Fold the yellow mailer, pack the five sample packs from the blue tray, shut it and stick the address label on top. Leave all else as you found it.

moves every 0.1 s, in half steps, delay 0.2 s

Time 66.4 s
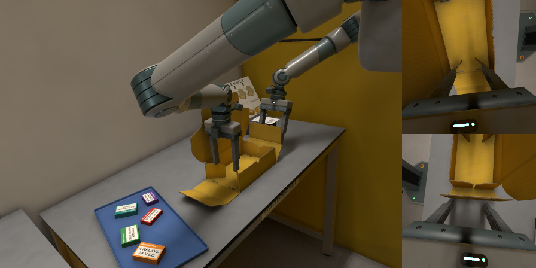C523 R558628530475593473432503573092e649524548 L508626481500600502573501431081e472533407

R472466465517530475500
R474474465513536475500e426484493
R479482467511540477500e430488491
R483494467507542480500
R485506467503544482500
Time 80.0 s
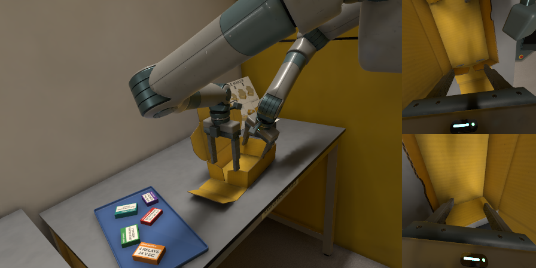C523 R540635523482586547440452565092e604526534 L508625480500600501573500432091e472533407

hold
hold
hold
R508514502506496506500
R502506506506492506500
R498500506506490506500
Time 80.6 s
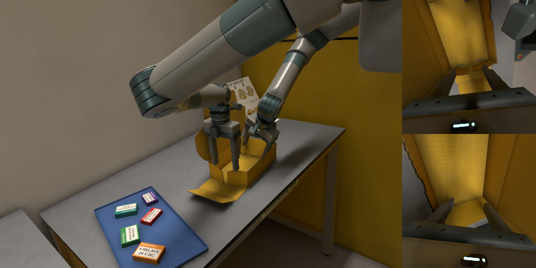C523 R540635523483587547441453565092e604526534 L508625479501600500573499432083e472533407

R496494508506490506500
R498488508504490506500
R498482508504490504500
R498478506502490504500e505478512
R496476506502492502500 L501540488
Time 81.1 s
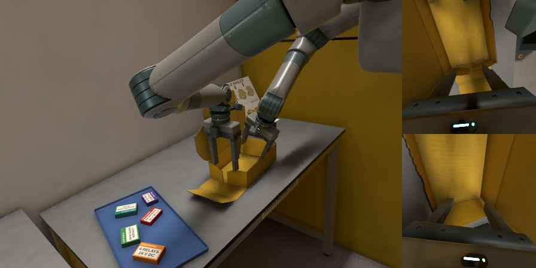C523 R539634524479586547439451562094e605525535 L508625480500600500573500432082e472533407

R494476508
R496480510502498502500
R499484512502500502500
R503490512502504502500
R505496512502506502500
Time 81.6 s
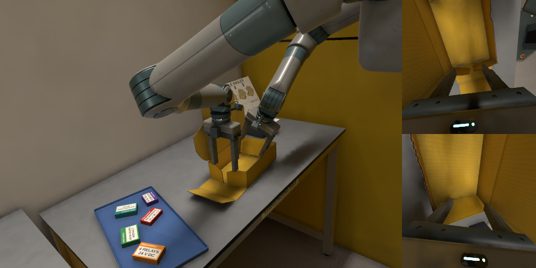C523 R538629525476585547437449559095e605521537 L507626480499600501573502432081e472533407

R504500510502506502500
R506502510502506500500
R504502510
R504502508
hold
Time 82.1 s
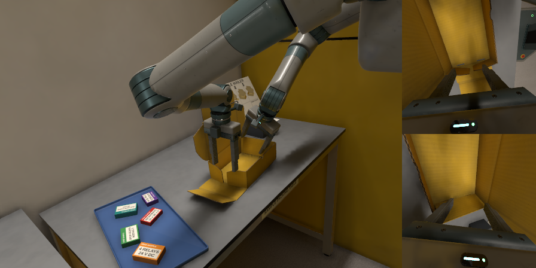C523 R539628527477584549440448561095e607521538 L507626480498600501573502432081e472533407

hold
hold
R504502504498500498500
R506502506
R508504508498498498500
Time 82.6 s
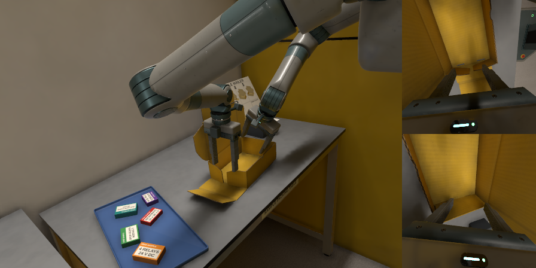C523 R540628528477584549440448561095e607521538 L507626480498600501573502432081e472533406

R506506508
R506512508500496498500
R504516508500496498500
R506522508502496498500
R506528508502496498500
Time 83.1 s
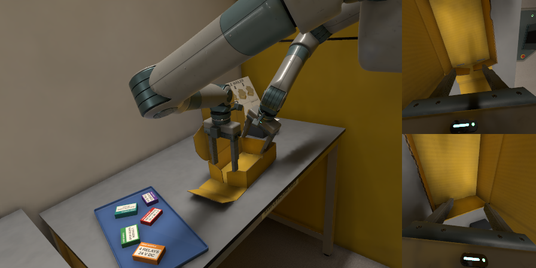C523 R541630528477585547439450561095e608521539 L507626480498600501573502432081e472533406

R508536508500494496500
R510540508498494496500e514528495
R512544509496492494500e520530497
R515546511e522532497
R515546511495494488500e514524495
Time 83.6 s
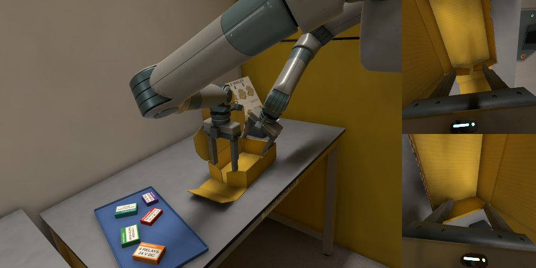C523 R541631529473583549439446558096e610523539 L507626480499600502573502432081e472533407

R517548511493494486500e506516496
R517548511
hold
hold
hold
hold
